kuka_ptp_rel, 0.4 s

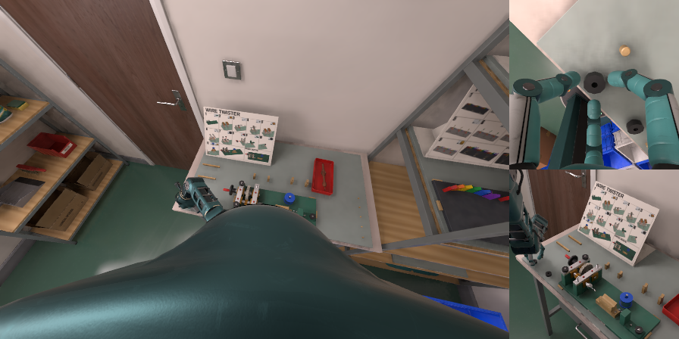R joints -43 22 54 40 -62 102, 358 340 41, 0 0 -100, 27 -96 0, 39, tips 0 -28 153, 24 14 153, -24 14 153. Torso joints 841. Base. Camera 96 4 919, 50 3 -87, 7 -100 0

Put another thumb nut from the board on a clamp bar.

PTP_REL {A1 0.10, A2 1.19, A3 -4.32, A4 1.22, A5 2.31, A6 -2.47}
GRIP(39.1)
